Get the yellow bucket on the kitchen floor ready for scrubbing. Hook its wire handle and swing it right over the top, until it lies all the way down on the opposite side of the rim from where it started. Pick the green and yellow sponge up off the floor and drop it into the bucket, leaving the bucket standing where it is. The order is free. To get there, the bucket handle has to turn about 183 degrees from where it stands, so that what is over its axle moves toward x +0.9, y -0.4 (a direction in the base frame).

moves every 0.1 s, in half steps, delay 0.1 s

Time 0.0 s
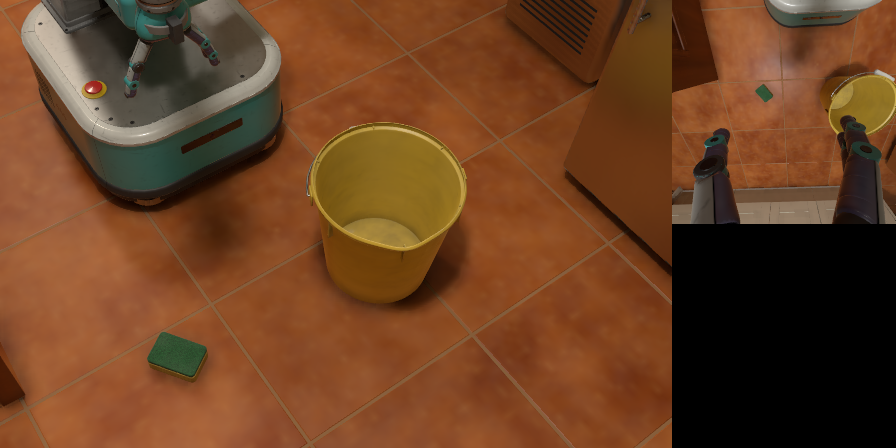C555 R452704458500600500582500558106t500437622i510562623m490562623e437624517

hold
R500504500
R500514500e500514500
R500526500e500528500
R500536500e500538500
R500546500e500542498
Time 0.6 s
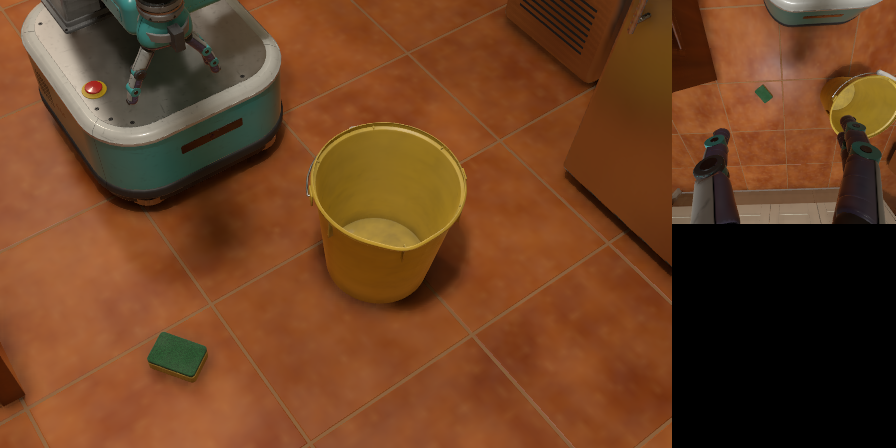C555 R452709458500600500582500558106t500437622i510562623m490562623e437627517

R500552500e500544498
R500548500e500542498
R500540500e500540500
R500536500e500540502
R500542500e500542500
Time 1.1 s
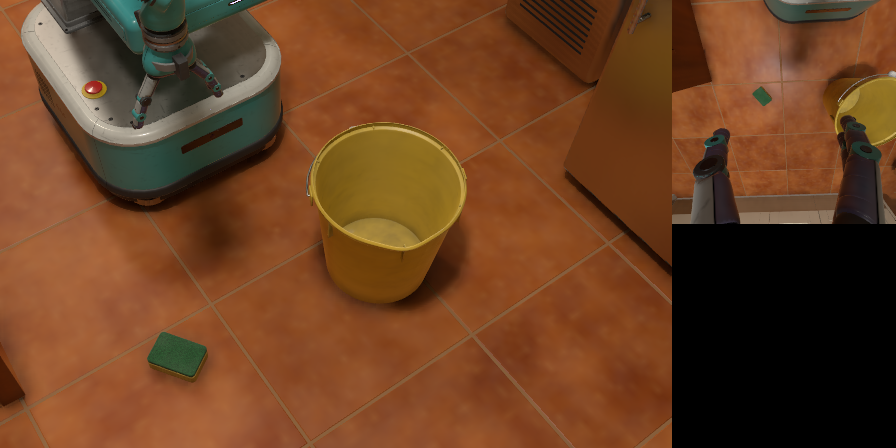C555 R452721458500600500582500558106t500437622i510562623m490562623e437638517

R500544500e500542500
R500540500e500542500
R500540500e500542500
R500540500e500542500
R500542500e500542500
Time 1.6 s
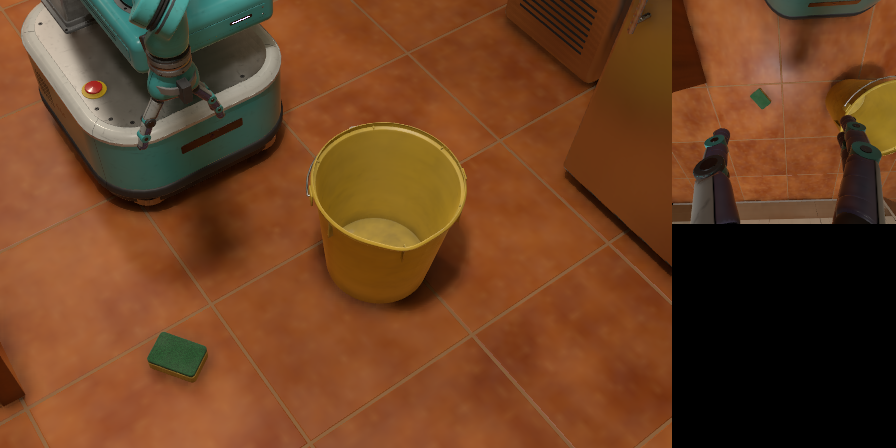C555 R452733458500600500582500558106t500437622i510562623m490562623e437650517

R500540500e500542500
R500534500e500540502
R500524500e499534504
R500512500
hold
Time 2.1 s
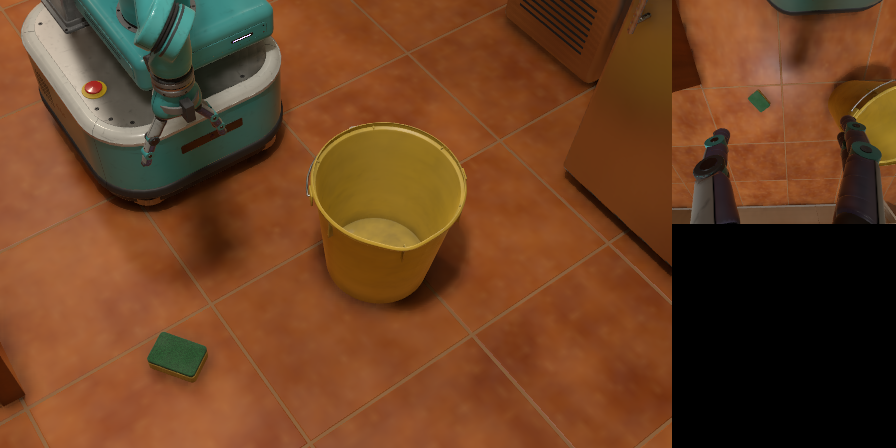C555 R452742458500600500582500558106t500437622i510562623m490562623e437661517

hold
hold
hold
R499512496498504500500
R499524494496508499500
R498538488494512499500
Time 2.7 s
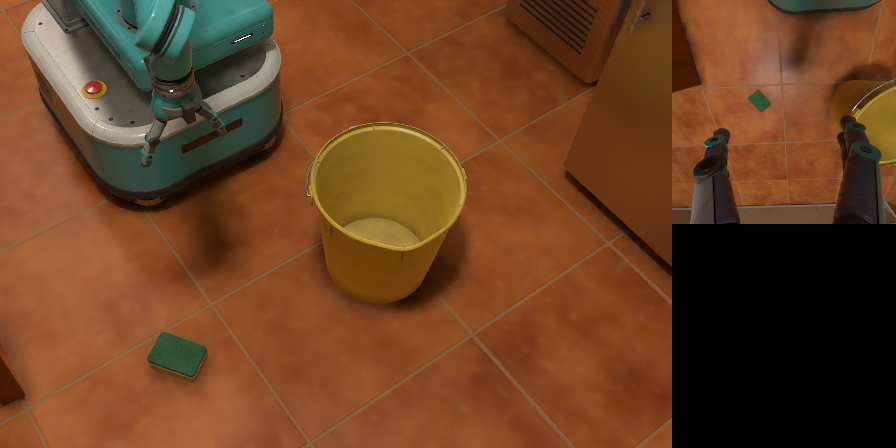C555 R452743458500600499582500557106t500437622i510562623m490562623e437661517

R495550485492514499500
R493562481492518499500
R493566479489520498500
R495572479488522498500
R497572478486522498500
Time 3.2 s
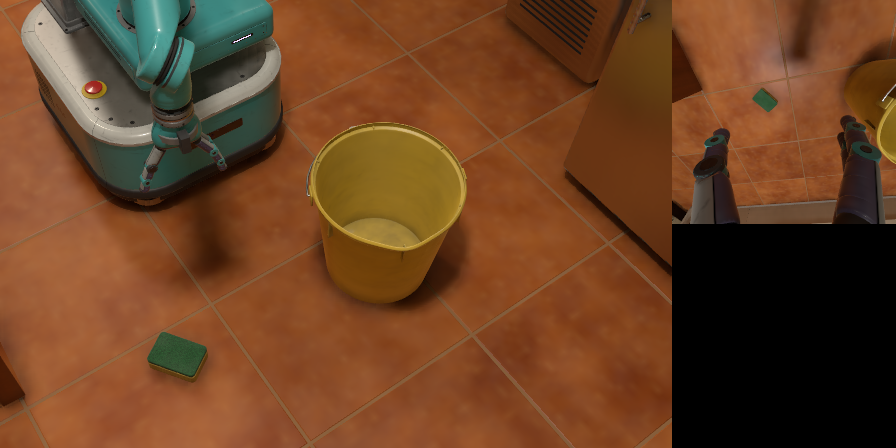C555 R451757453501600492590503544106t500437622i510562623m490562623e438665512

R496572476488522498500
R494572477488522498500
R495572479488522500500
R495568479488522500500
R494568477488522498500
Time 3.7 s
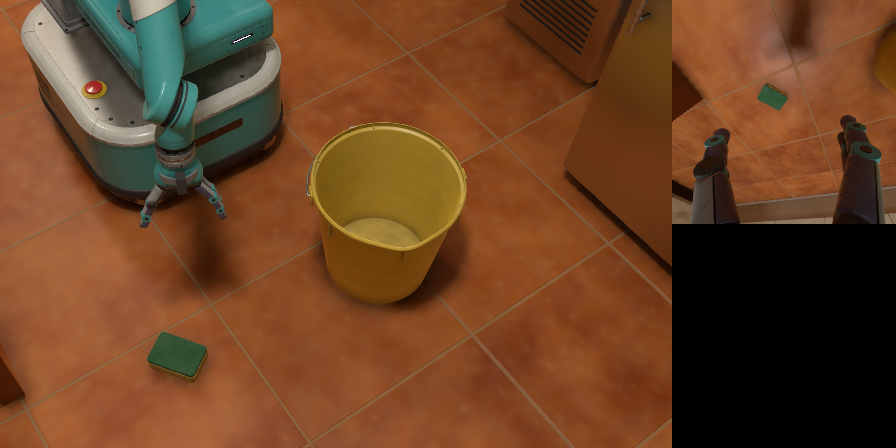C555 R450777447499598482597505524106t500437622i510562623m490562623e440675502

R494572475486522498500
R494572475486522498500
R496572474488522498500
R494568475488522498500
R494566477488522498500
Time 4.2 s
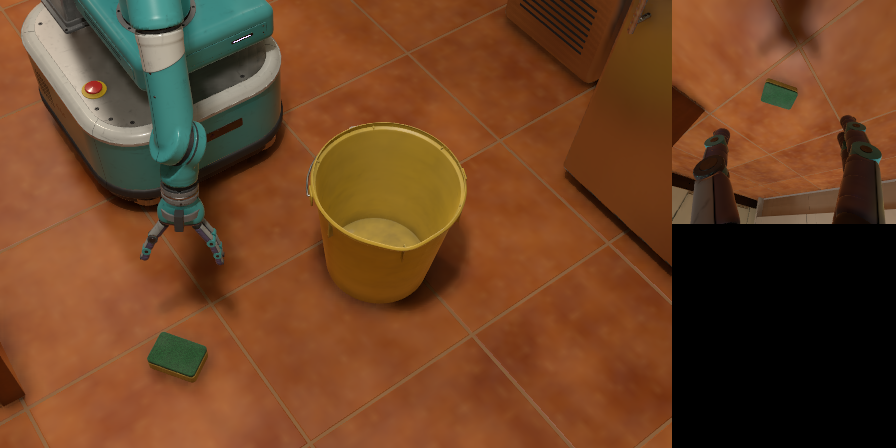C555 R448797440496596471600505502106t500437622i510562623m490562623e442688493

R496566476488522498500
R496568476488522500500
R494570475486522500500
R492570473486522500500
R494562477488520498500
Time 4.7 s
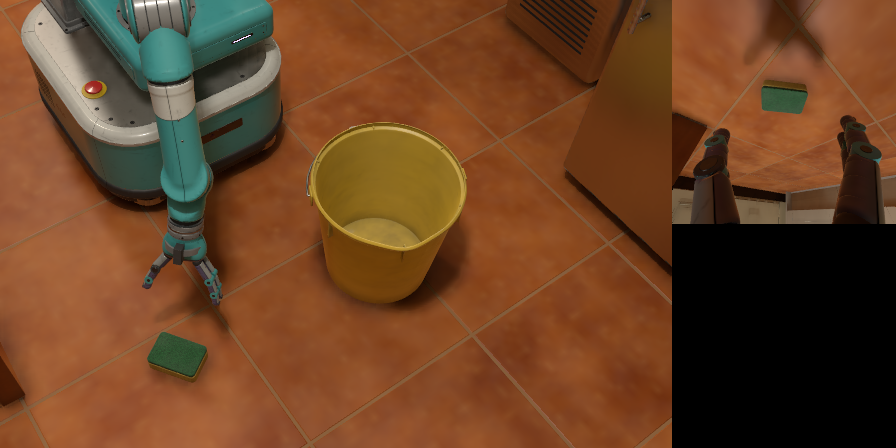C555 R446816434490592463598503481106t500437622i510562623m490562623e444706487

R497552480490516500500
R497538484492512499500
R496524488494508499500
R497512492
hold
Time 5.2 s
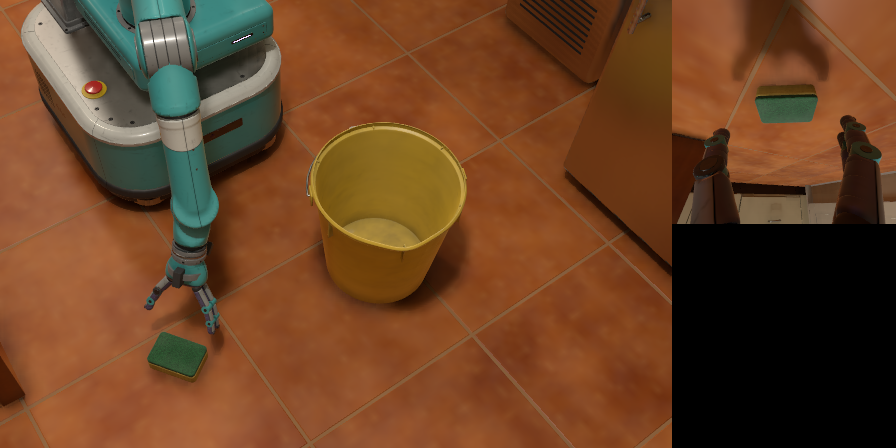C555 R445829430485589458594500467106t500437622i510562623m490562623e445720485

hold
hold
R500506498
R497512494
R496522490
R497528484
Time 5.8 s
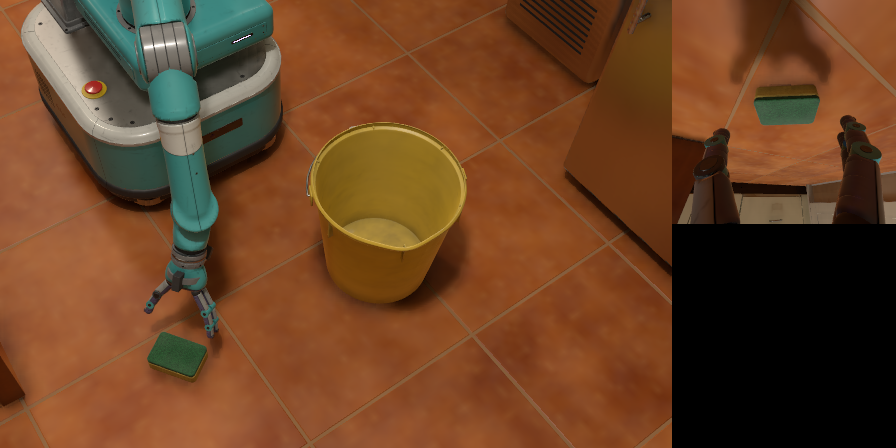C555 R445830429485589457594500467106t500437622i510562623m490562623e445723485

R497534482
R497538482
R497540478
R496540476
R497536480
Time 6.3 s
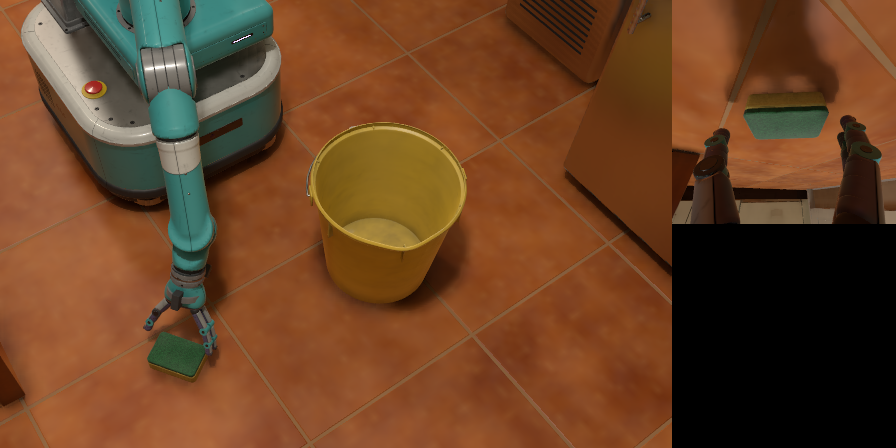C555 R444840424485589458594500467106t500437622i510562623m490562623e444735485

R497530484
R498520488498500500500
R499514492
hold
R500502498
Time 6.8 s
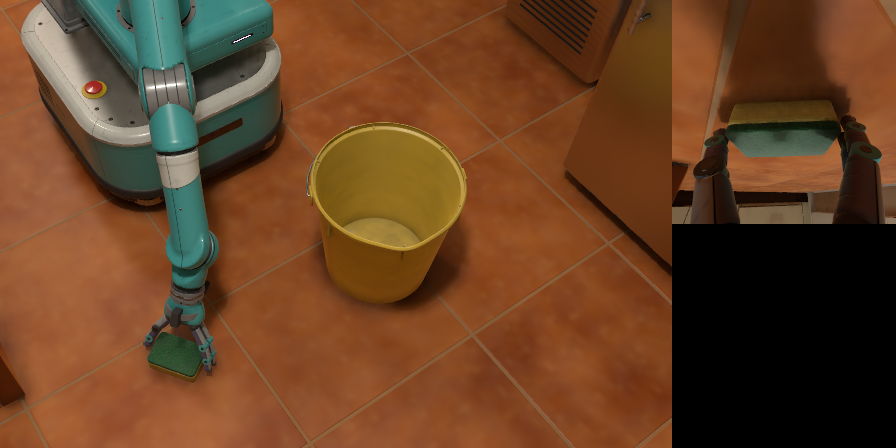C555 R443847421485589457594500467106t500437622i510562623m490562623e442748488

hold
Rt500504500i500496500m500496500
Rt500505500i500495500m500495500
hold
Rt500504500i500496500m500496500
Rt500504500i500496500m500496500
Ri500496500m500496500
Rt500503500i500496500m500496500
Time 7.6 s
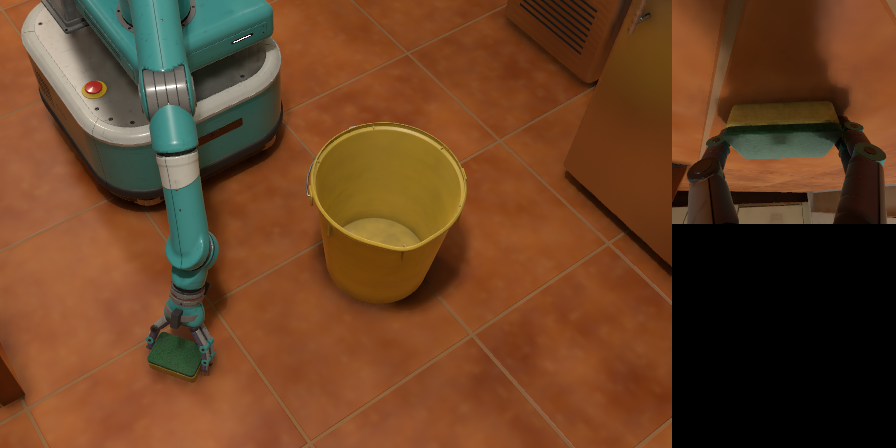C555 R443847420485589457594500467096t500444623i510554624m490554624e442748489

Rt500503500i500496500m500496500
Ri500496500m500496500
Rt500504500i500496500m500496500
Rt500504500i500496500m500496500
Rt500504500i500496500m500496500
Rt500504500i500496500m500496500
Rt500505500i500495500m500495500
Rt500505500
Rt500505500i500495500m500495500
Rt500505500i500495500m500495500
Rt500500501i500495500m500495500
Rt500502501i500499500m500499500
R500496502t500507501i500496500m500496500
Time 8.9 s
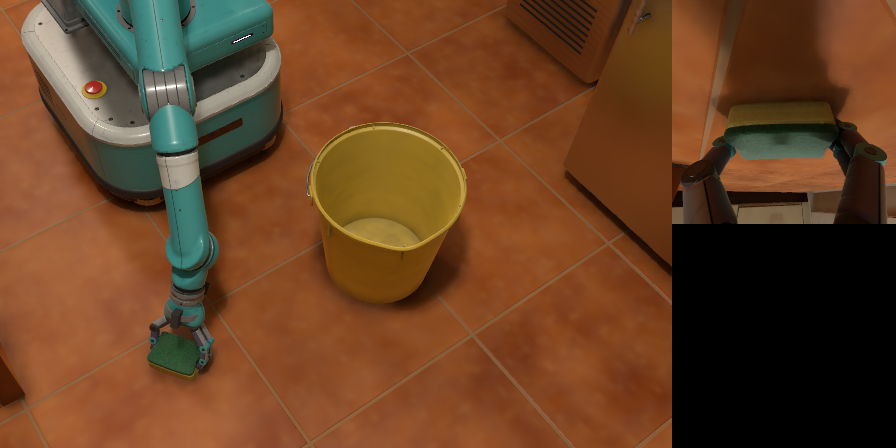C555 R443847420485589457594500467081t500449622i510546623m490545623e442748489

R500488502t500513501i500493501m500493501
R501478504t500514501i500491501m500491501
R501472506i500491501m500491501
R501466508t500510500i500492500m500492500
R504462510i500492500
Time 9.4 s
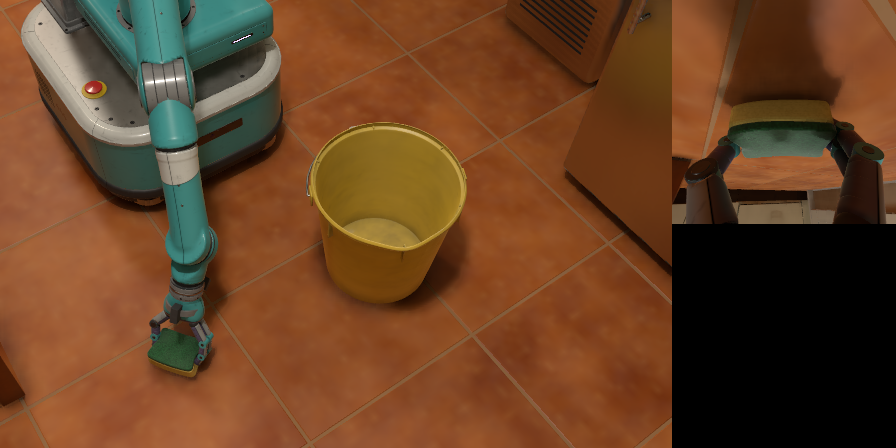C555 R443843421485589457594500467072t500455623i510543623m490542623e443742487

R504458510m500493500
R501458508m500494500
R501462504t500505500i500495500m500495500
R501468504t500504500i500496500m500496500
R501476504t500503500m500497500
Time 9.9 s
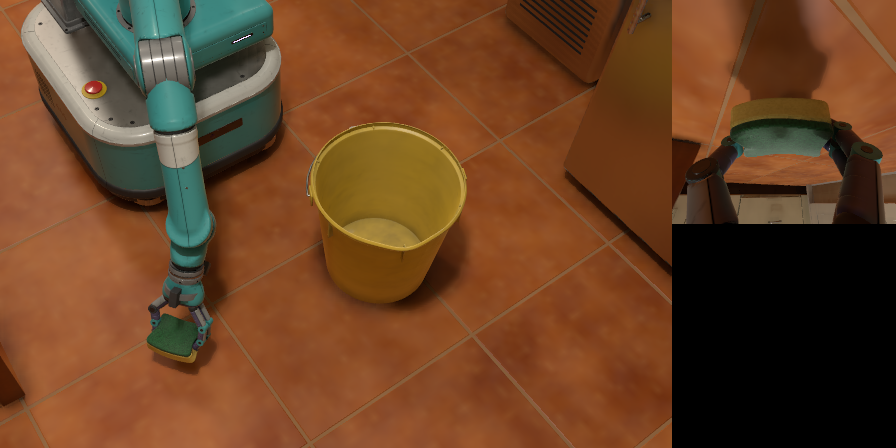C555 R444832423485589457594500467069t500457622i510541623m490540623e444728485

R500484502502500500500t500503500i500497500
R500492502t500503500m500498500
Rt500503500i500497500
Ri500497500
Rt500503500
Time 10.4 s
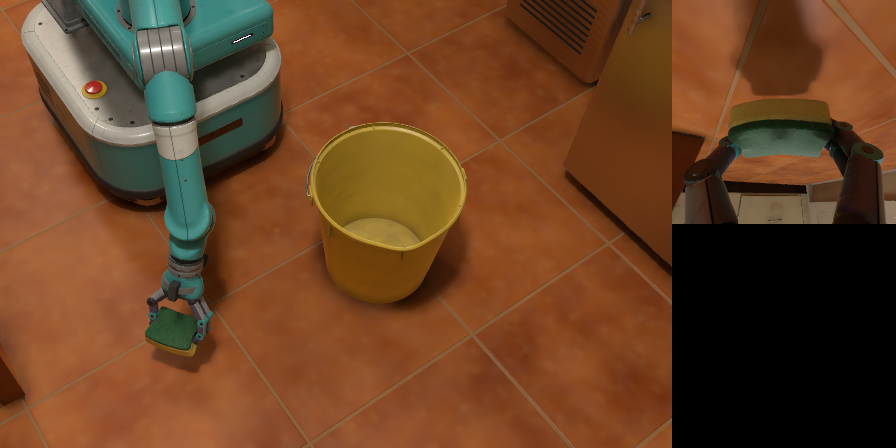C555 R444828424485589457594500467073t500454622i510542623m490541623e444724485

R500498500i500497500
R500488502500502500500
R503474504500504498500m500498500
R507456505499508494500i500497500
R512440510499510492500
R516428514499512492500
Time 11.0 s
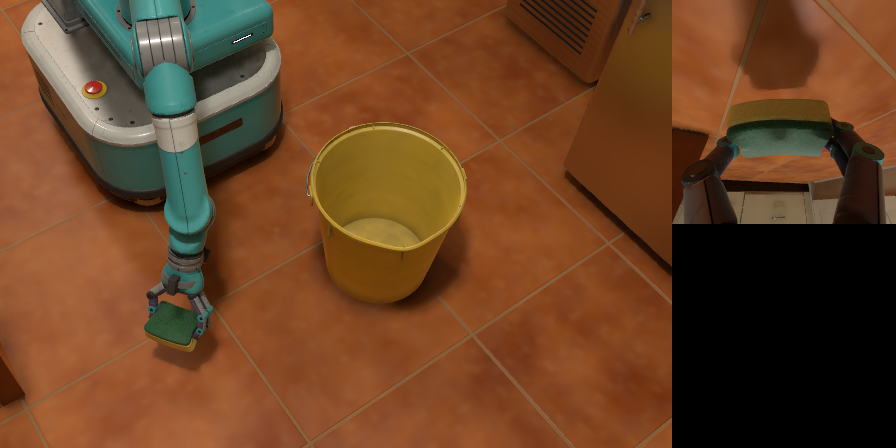C555 R445823424486589457593498464075t500453622i510543623m490542623e444718485

R521422515498512490500
R523422517498514488500
R525426518498514488500
R526430522500514488500
R528432524500516488500
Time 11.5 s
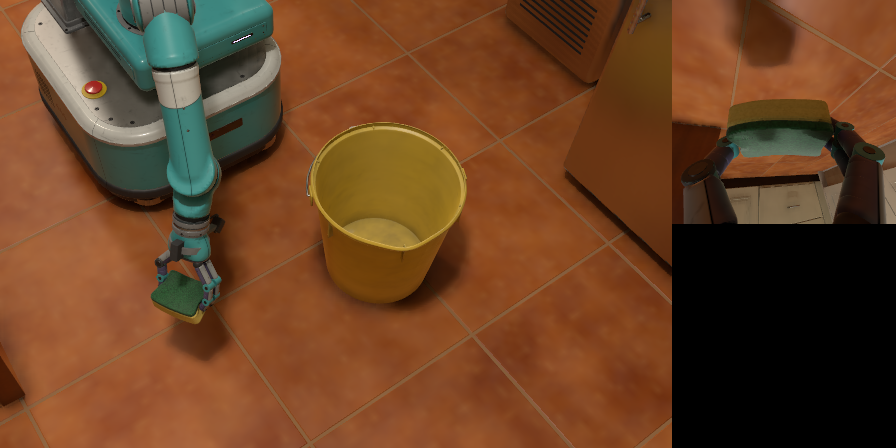C555 R451802428489590457587488453075t500453622i510543623m490542623e446698490

R534434523498516488500
R541436526498516488500
R545436529498516486500
R549436531498516486500
R552438534500516486500
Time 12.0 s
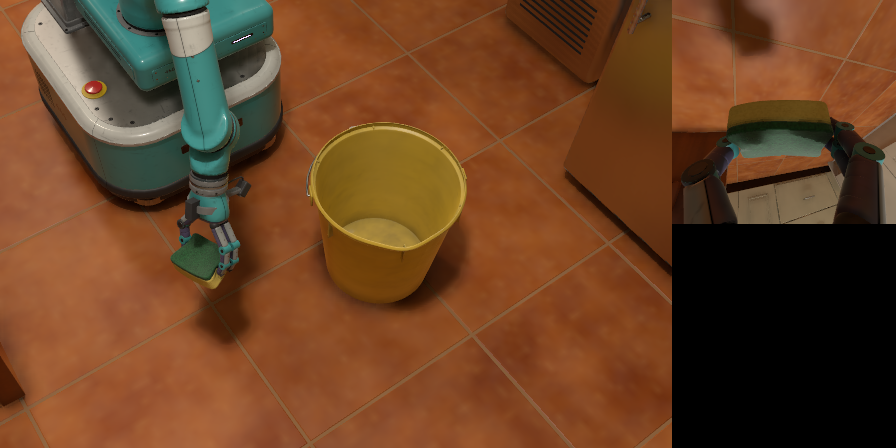C555 R461784435494590456577477441075t500453622i510543623m490542623e449682499

R556442535500516486500
R561452537498516486500
R565464540498516486500
R567476538498518486500
R567488536498516486500
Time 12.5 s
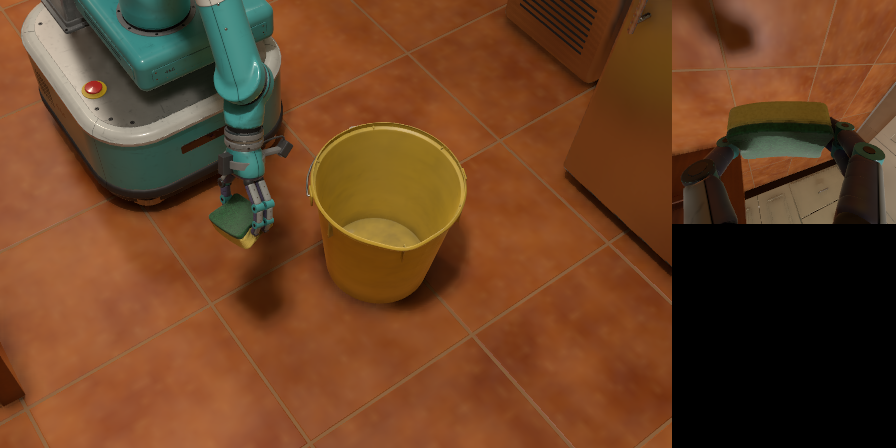C555 R477769445499589455564466431075t500453622i510543623m490542623e454672511

R571494537498516486500
R573496541500516486500
R573500541500516486500
R573504539497516484500
R575504541497516484500
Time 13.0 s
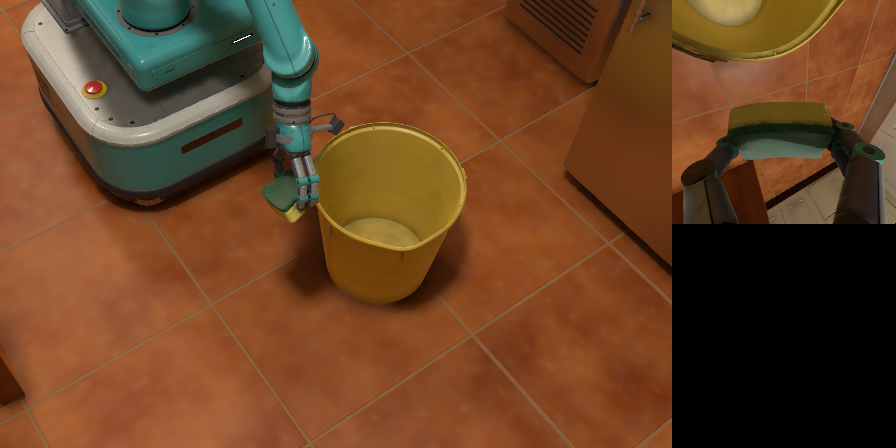C555 R497767456503588453547457422075t500453622i510543623m490542623e463672517

R576504543498516486500
R574504543498516486500
R570504543498514486500
R569506540498512488500
R568512534498512490500
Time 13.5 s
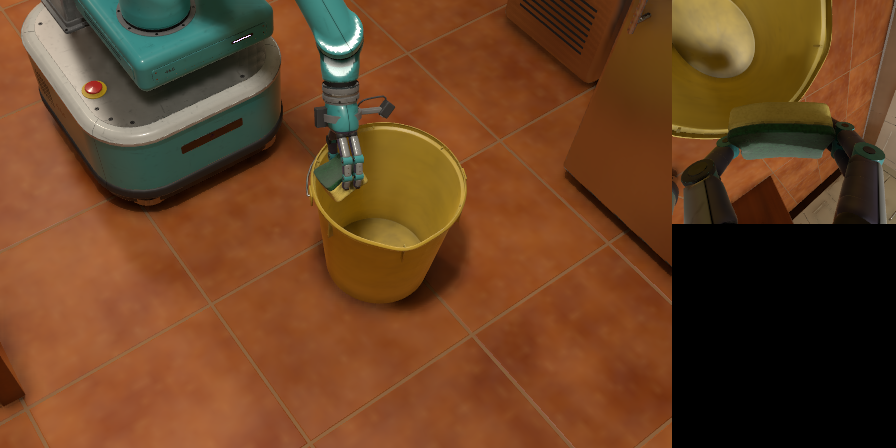C555 R517768467507586450528450418075t500453622i510543623m490542623e473675524

R564528534498512490500
R560546535498510490500
R547558529499506492500
R531564519
R518564509500500498500
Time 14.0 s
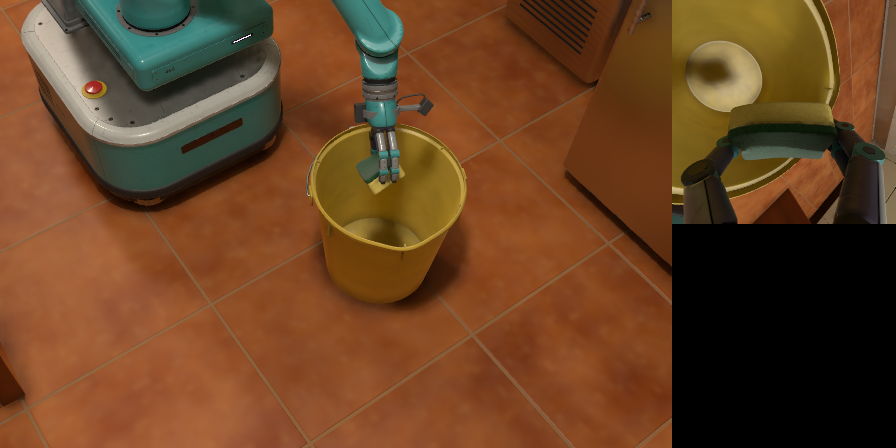C555 R533778476508585448516447416075t500453622i510543623m490542623e484686528

R511560504
R506548501
R504534499
R500518500
hold
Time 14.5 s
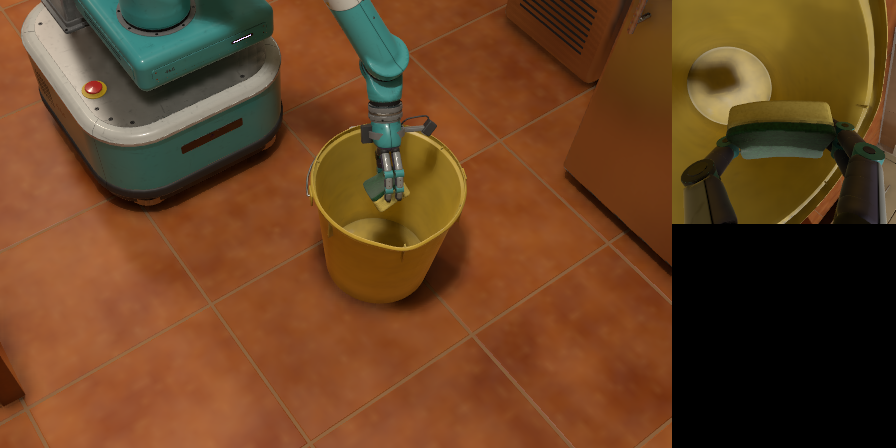C555 R536792478509585448515447416075t500453622i510543623m490542623e490697527

hold
Rt500504501
Rt500500502i500501501m500502501
Rt500491502i500511501m500512501
Rt500486501i500515501m500515501
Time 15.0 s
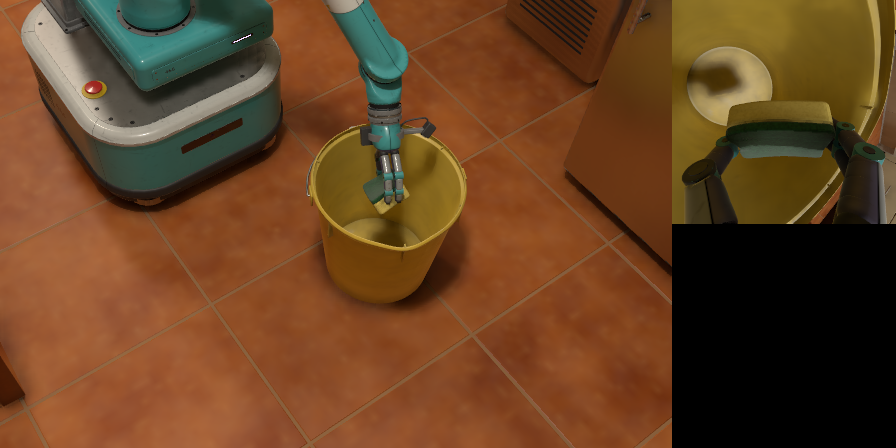C555 R536793478509585448515447416080t500450622i510545623m490545624e490697527

Rt500490500i500516499m500516499
Rt500492499
hold
Rt500498499i500501500m500501500
hold
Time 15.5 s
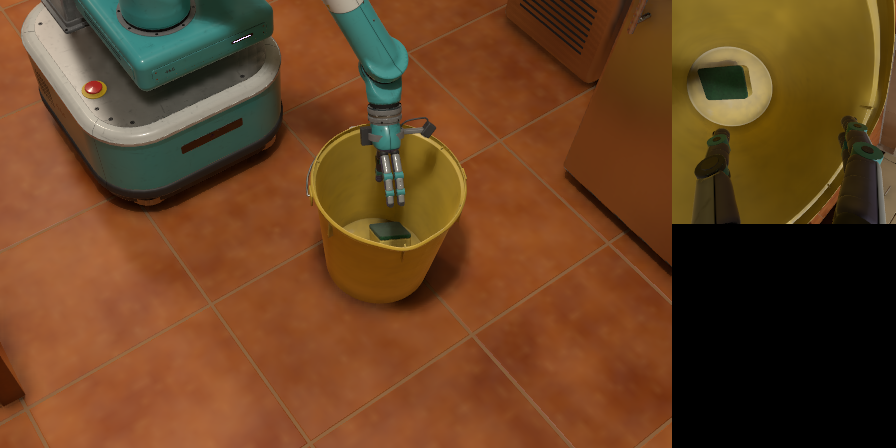C555 R536793478509585448515447416106t500436622i510563623m490563623e490697527

hold
hold
hold
R500490502
R501478504498500498500t500501500i500499500m500499500
R502466510
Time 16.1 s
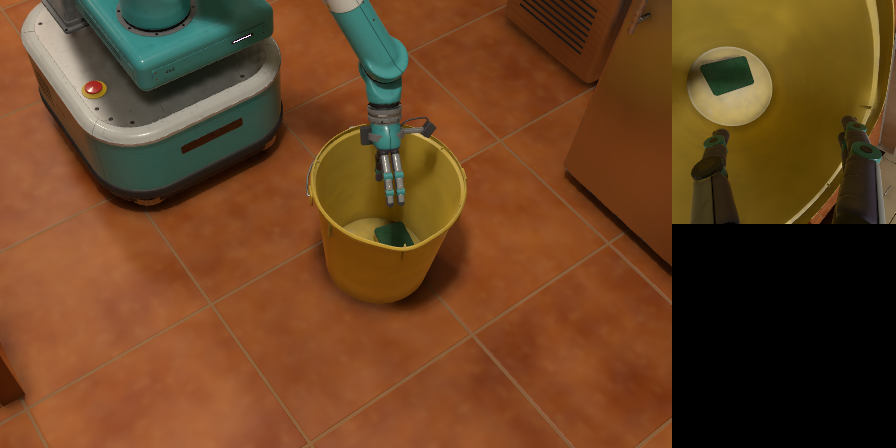C555 R536792478509585448515447416106t500436622i510563623m490563623e490697527

R500458514496500499500
R498452523494502499500t500501500i500499500
R495450529494500499500
R496452535494500499500t500505502i500496501m500497501
R500456538492500499500t500502500i500498500m500497500
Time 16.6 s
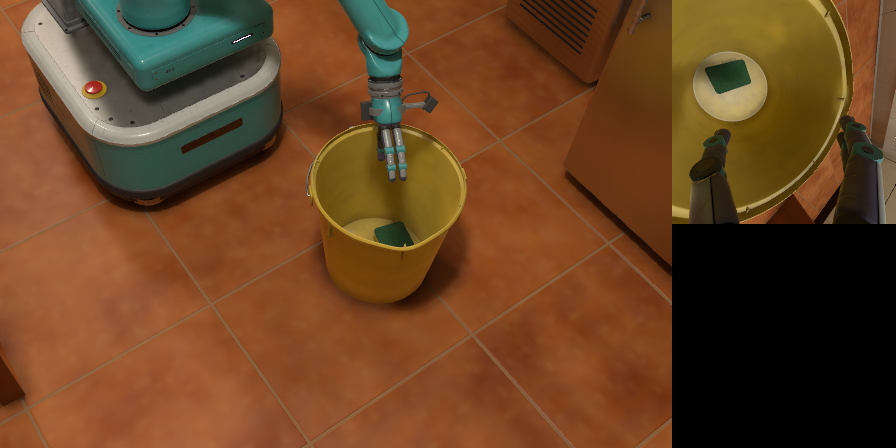C555 R536780483511582444514443419106t500438622i510561623m490562623e487687532

R501462544492500499500t500503501i500498501m500498501
R500466551490502500500t500501499i500498499m500498499
R499470555490502500500t500502500i500499500m500499500
R497476559489500498500t500505502i500496501m500496501
R497490559489500498500t500501500i500501500m500501500
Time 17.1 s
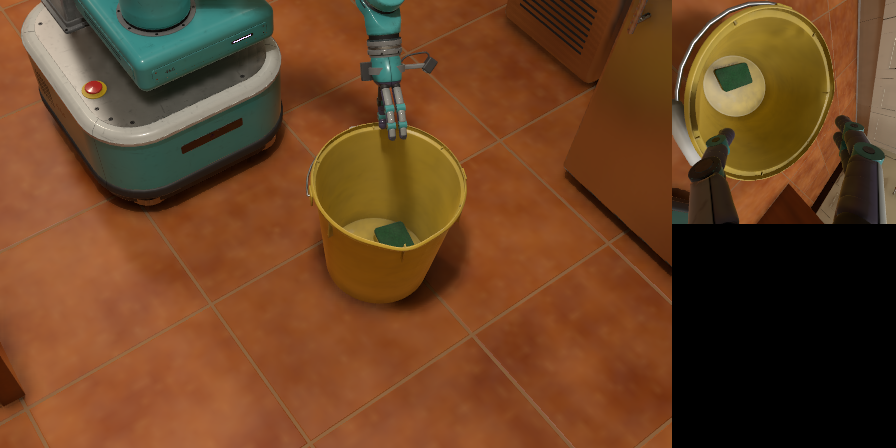C555 R536770496511577437513436424101t500442623i510557624m490558624e485679543

R498502561490500500500t500503500i500497500m500498500
R496514563490500500500t500500498i500499499m500499499
R496524561490500500500t500502499i500497499m500497499
R496532549489500498500t500503499i500497499m500497499
R497540533489500498500i500496500m500496500
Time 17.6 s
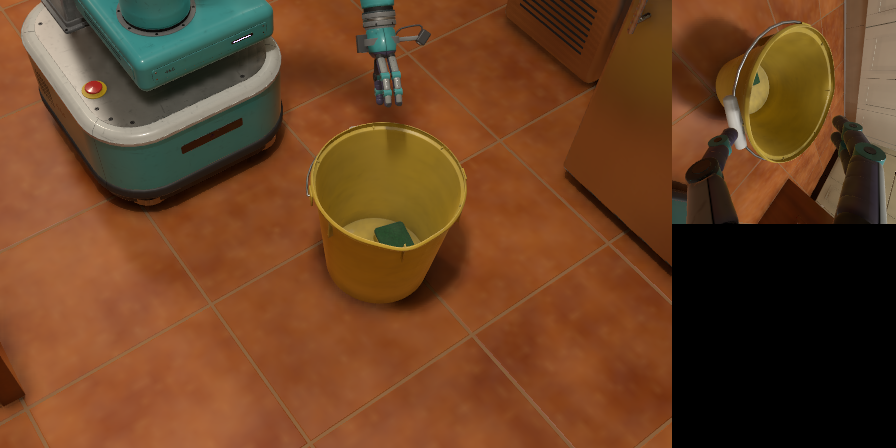C555 R535771513513570430512428431095t500445622i510554623m490555624e487679554

R499552518492500499500t500503500i500497500m500496500
R500560510494500499500t500501501i500497501
R500554500496500499500t500501500i500498500m500497500
R498544490t500501500i500498500
R500530488t500505501i500495501m500496501
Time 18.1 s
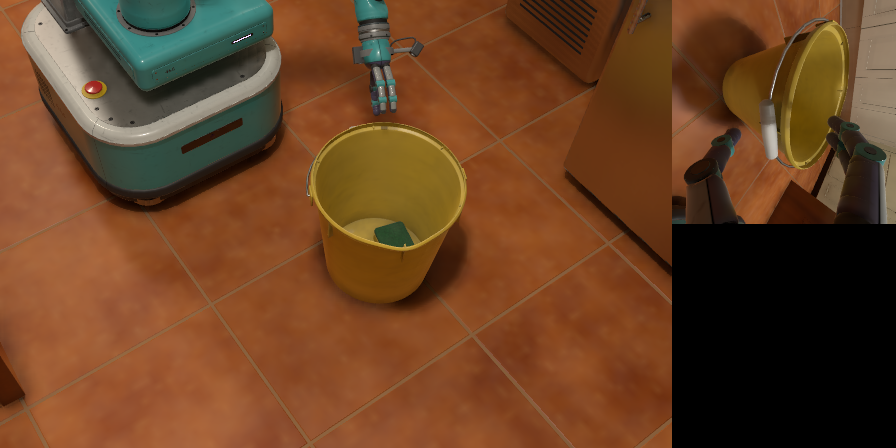C555 R535784517514564424511423437087t500448623i510550624m490550623e494691559

R500518490t500501500i500499500m500499500
R501508494t500504500i500497500m500496500
Rt500500499i500501500m500499500
Rt500499499i500502499m500502499
Rm500503500
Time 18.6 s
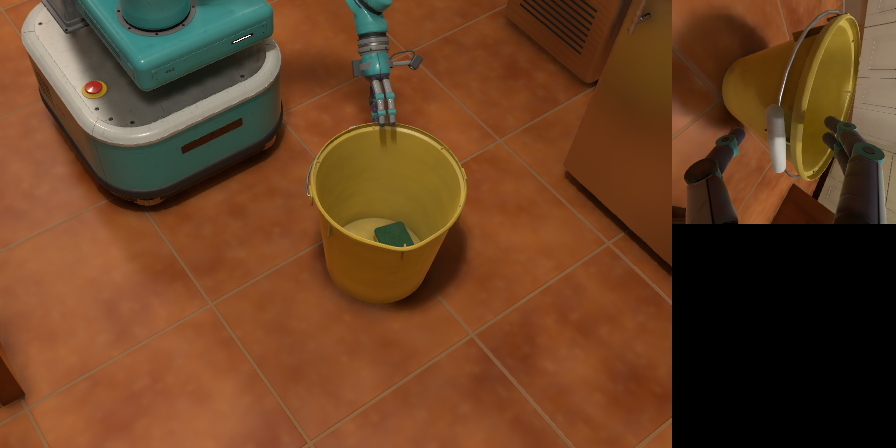C555 R535789515514564424511423437080t500452622i510547624m490546623e496695558

R500500498m500502500
R502500486t500499500i500501500
R504502473500502500500
R503500471
R502498477
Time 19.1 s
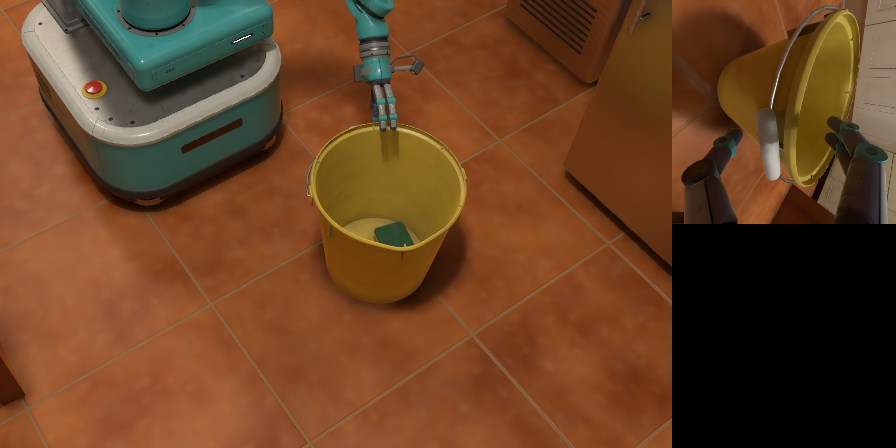C555 R535789511513564424511423437084t500450622i510549623m490549623e496695556

R503496481
R502498488
R500494490
R501492494
R501494496
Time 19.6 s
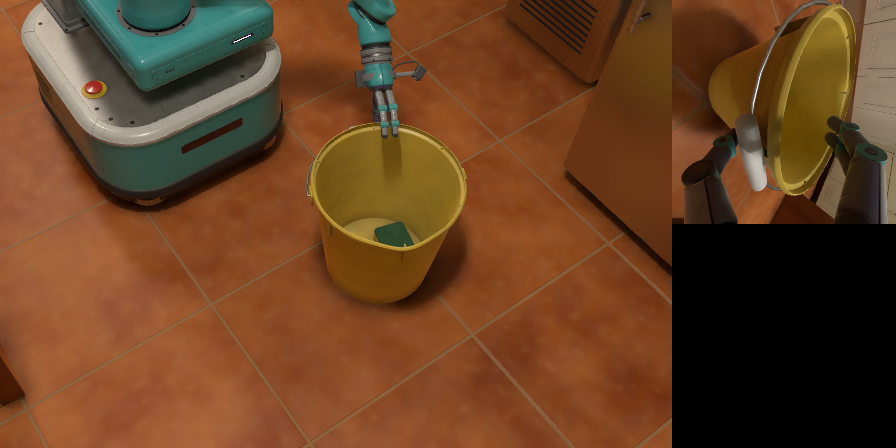C555 R536788507513564424510423437085t500450622i510549623m490549623e496695552

hold
hold
hold
R502492500
R502482500
R500478500t500501501
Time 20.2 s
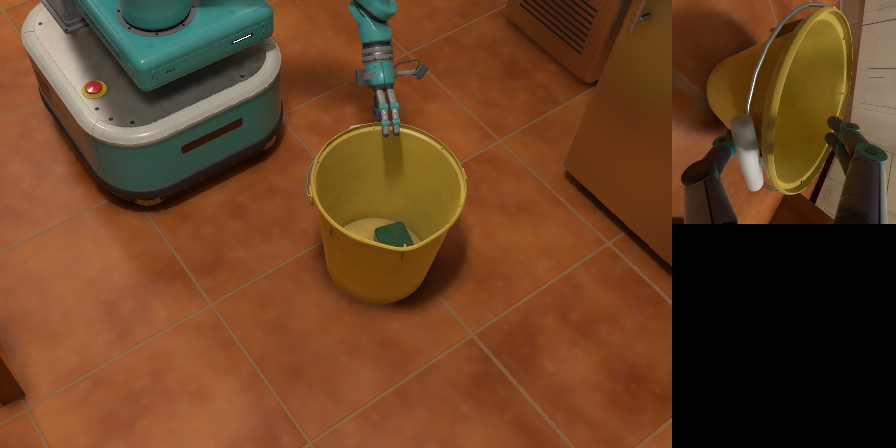C555 R536787507513564424511423437085t500449622i510549623m490549623e495694552

R500478500
R500476500t500502501
R500472498
R500470498
R500472500
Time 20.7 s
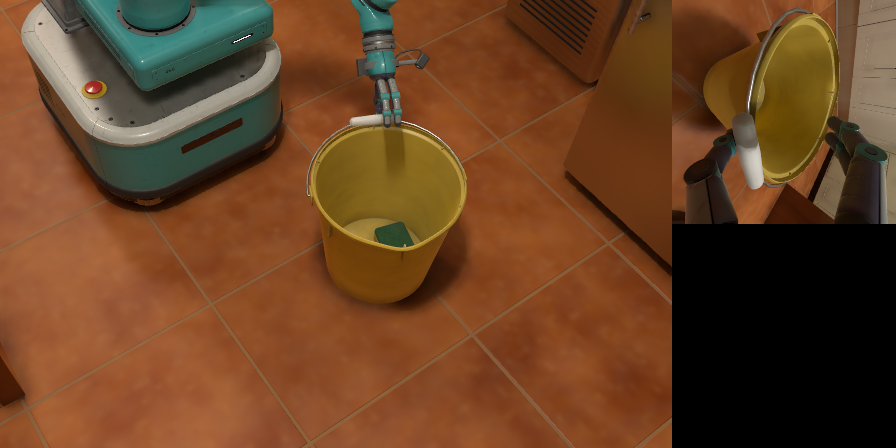C555 R536780507513564424511423437085t500449623i510549623m490549623e493689552

R500478500t500505500i500496500m500497500
R500482498t500507501i500494501m500495501
R499486496t500509501i500493501m500493501
R501486492t500505500i500497500m500497500
R502488488t500505500i500497500m500497500
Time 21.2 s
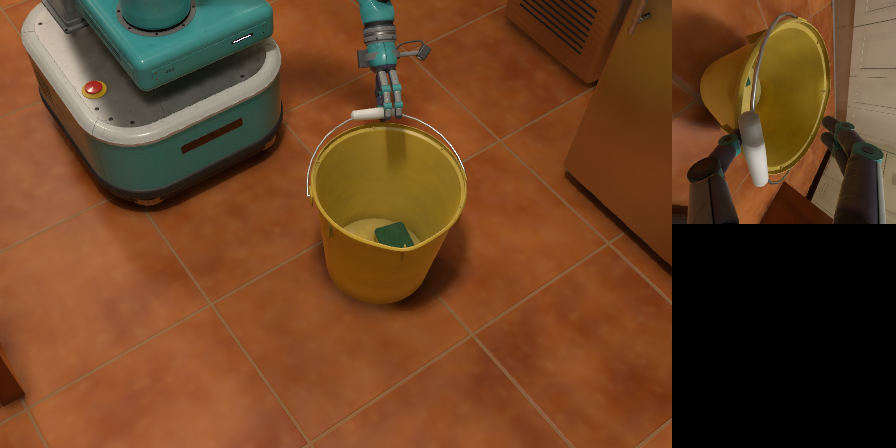C555 R536774506513564424511423437073t500456623i510544624m490544624e490685552

R504490485t500501500i500501500m500501500
R503492483t500503500i500499500m500499500
R503492481t500499500i500501500m500501500
R505492481t500502500i500498500m500498500
R505490481t500499500i500501500m500501500
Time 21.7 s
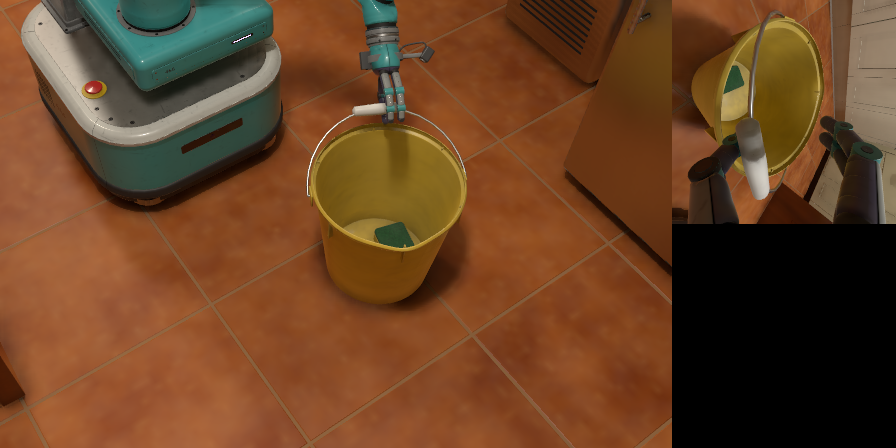C555 R537772502513564424511423437071t500458623i510543624m490543624e489683550

R505490481t500502500i500499500m500499500
R505490481t500499500i500501500m500501500
R504488477t500502500i500499500m500499500
R504484473t500499500i500501500m500501500
R503482469t500502500i500499500m500499500
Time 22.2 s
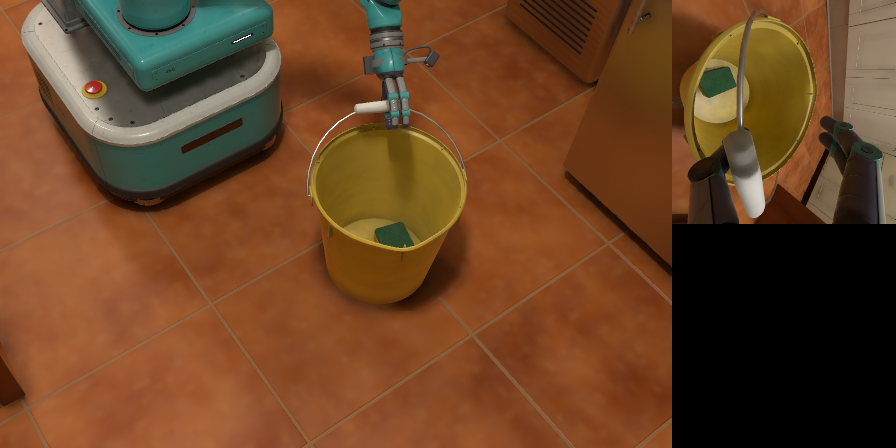C555 R538769496513564424511423437070t500458623i510542624m490543624e488683547

R505484467t500499500i500501500m500501500
R505486467t500502500i500499500m500499500
R505486467t500498500i500501500m500501500
R505486467t500503500i500496500m500495500
R505488471t500504500
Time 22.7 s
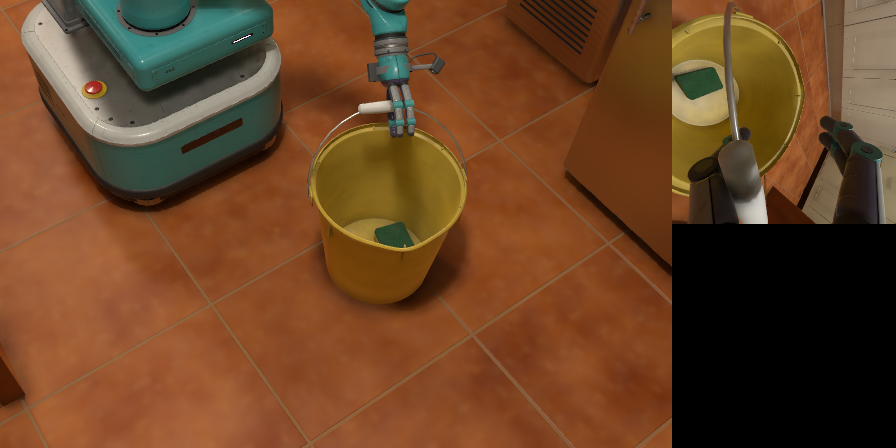C555 R539765487513564424511423437070t500458623i510542624m490543624e487682542

R503490471t500505499
R503494469t500504499i500496499m500497499
R505494469t500503499m500497499
R506496473t500504500i500496500m500496500
R503496481t500506500i500494500m500495500
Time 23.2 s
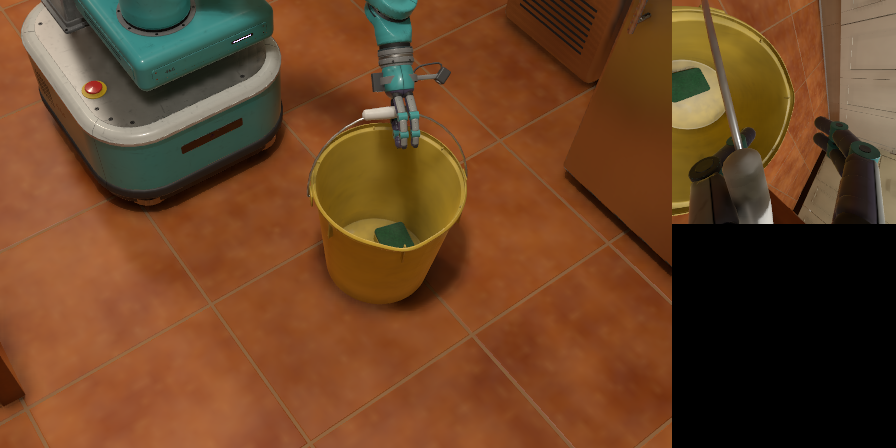C555 R541762479513564424511423437058t500464622i510537623m490537623e486682538

R501498494t500509499i500492499m500492499
Rt500509499i500491499m500491499
Rt500509498i500491499m500491499
Rt500508499i500492500m500492500
Rt500507499i500493499m500493499
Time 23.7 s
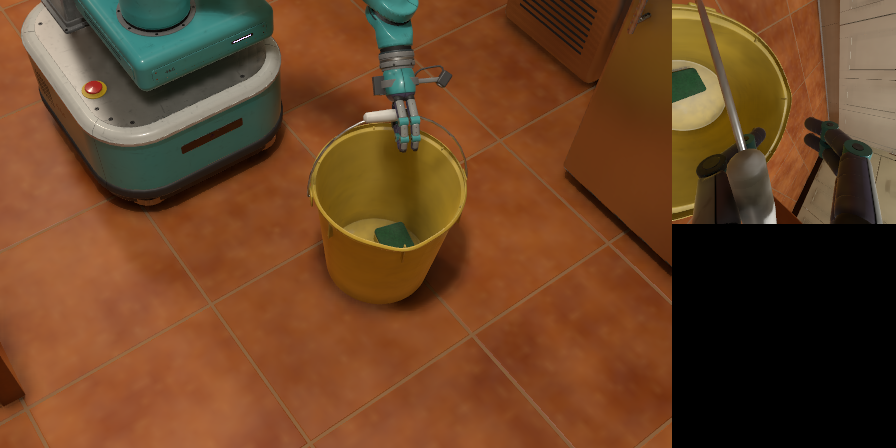C555 R541762477513564424511423437036t500475621i510526622m490526622e486683537

Rt500506499i500493499m500493499
Rt500506499i500494499m500494499
Rt500505500i500495500m500495500
Rt500504500i500496500m500496500
Rt500504500i500496500m500496500
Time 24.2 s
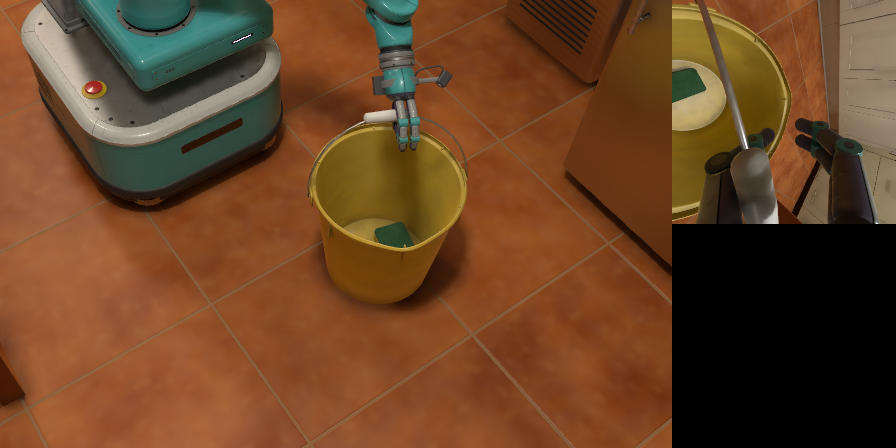C555 R541762477513564424511423437018t500484620i510517621m490517622e486683537

Rt500504500i500495500m500496500
Rt500504499m500496499
Rt500504499i500496499m500496499
Rt500504499i500496499m500496499
Rm500497500
Rt500502500i500497500m500497500
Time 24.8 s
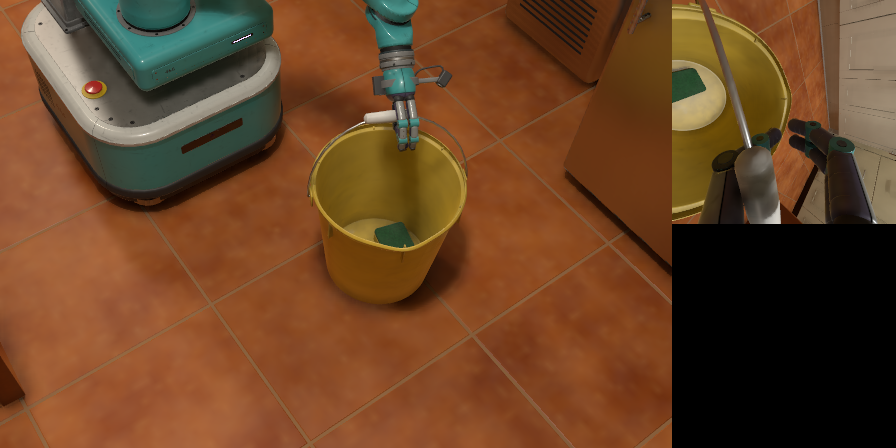C555 R541762477513564424511423437004t500491619i510510621m490510621e486683537

Rt500502500
R500500498t500503500i500497500m500497500
R501498492t500509496i500492497m500492497
R501496484t500508497i500493498m500493498
R502494477t500493504i500505503m500505503
R504494475498500500500
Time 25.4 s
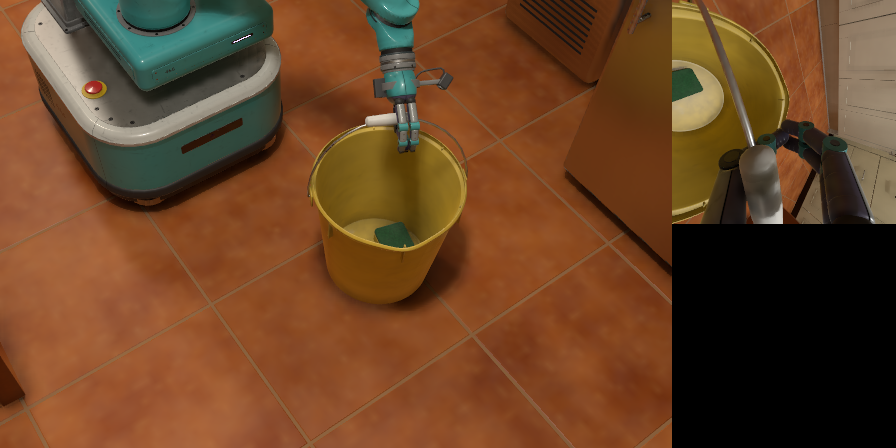C555 R541762475513564424511423437000t500497618i510504620m490504620e486683536

R504494477m500506503
R504496477498500498500
R504498475498500498500
R504502473496500499500
R504502473496500499500
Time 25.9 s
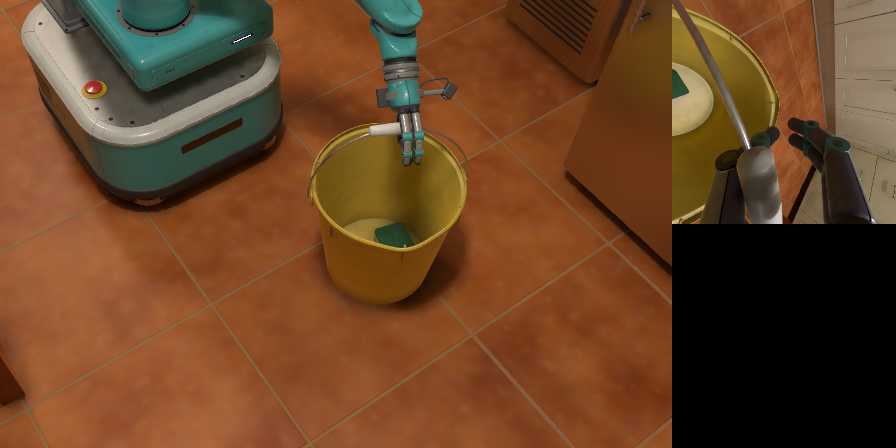C555 R543760468513562423510422438007t500489622i510510623m490511623e486685533

R502504473496500499500
R502504473494500499500
R504506473
R506506473496500499500
R506506475494500499500
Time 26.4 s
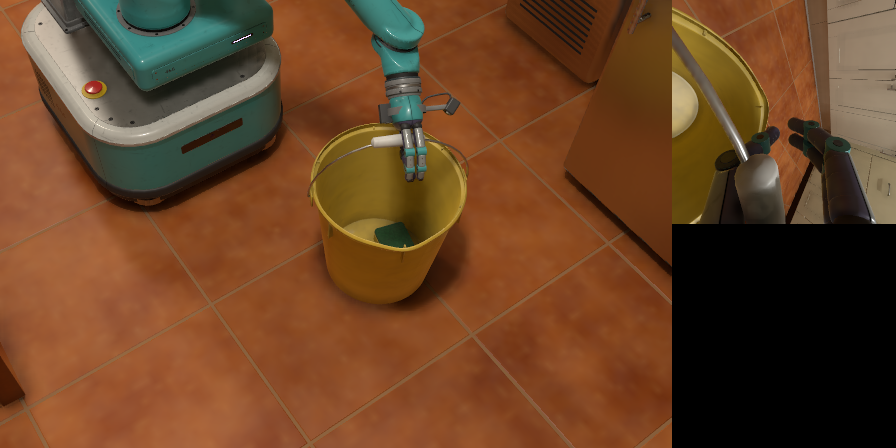C555 R543762461514559421509419442008t500488622i510510623m490511623e487689529

R506510475
R508512474496498499500
R508512474494498499500
R504510473494500499500
R504512473496500499500
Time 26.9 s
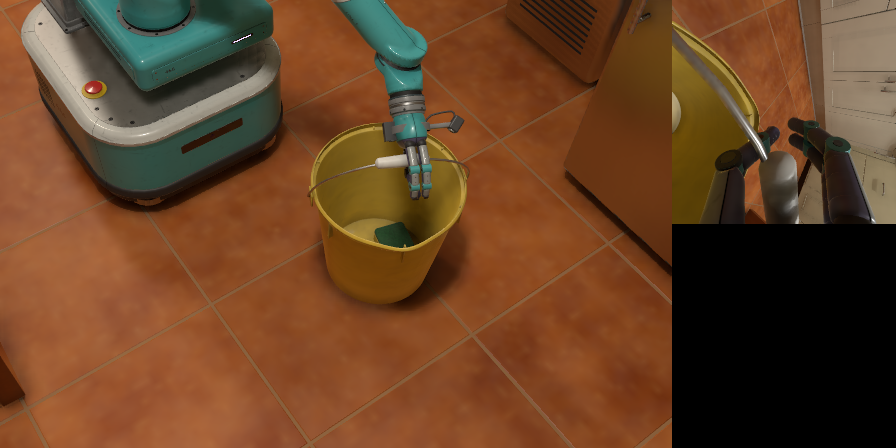C555 R545764454514555418509417446008t500488622i510511623m490511623e488696526

R506516475496500499500
R506516475494500499500t500501500
R504516475494500499500
R504516477496500499500
R505514479496500499500t500499500i500502500m500502500
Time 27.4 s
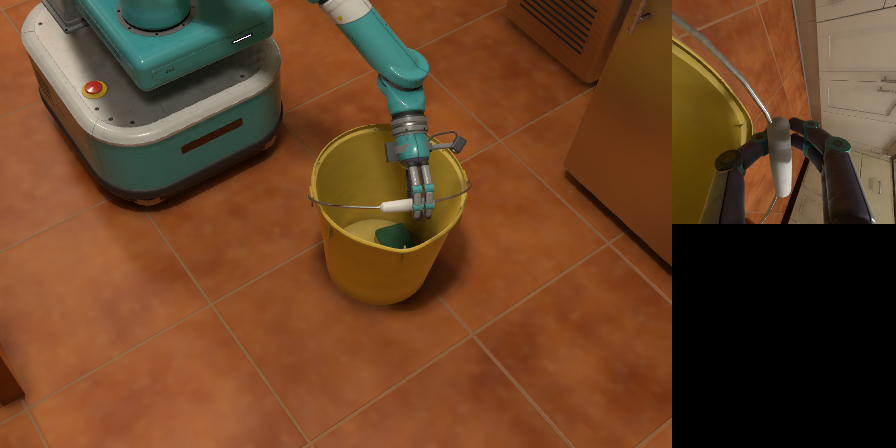C555 R547769447514551415508414449008t500488623i510511623m490511623e490704522

R505512479t500499499
R505512479t500498499i500503500m500503500
R503512479498498500500t500496499i500504500m500504500
R501510480
R501508484498500498500t500493500i500506500m500506500
